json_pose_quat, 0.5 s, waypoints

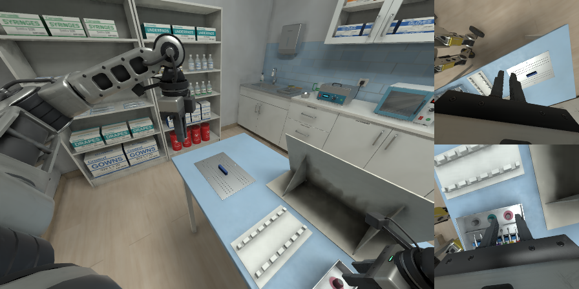R 369 -194 97, 16 25 -95, 83 -55 0, 36. L 401 301 320, 0 0 -100, 94 34 0, 14. Base. Camera 119 40 534, 74 38 -55, 46 -89 0
{"right": {"position": [0.369, -0.194, 0.097], "rotation": [0.071, -0.871, -0.467, -0.133], "gripper": 0.036}, "left": {"position": [0.401, 0.301, 0.320], "rotation": [0.001, -0.572, -0.820, 0.001], "gripper": 0.014}, "base": [0.000, 0.000, 0.000]}

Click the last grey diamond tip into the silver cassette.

{"right": {"position": [0.368, -0.195, 0.096]}, "left": {"position": [0.402, 0.300, 0.320]}, "base": [-0.007, 0.000, -0.116]}
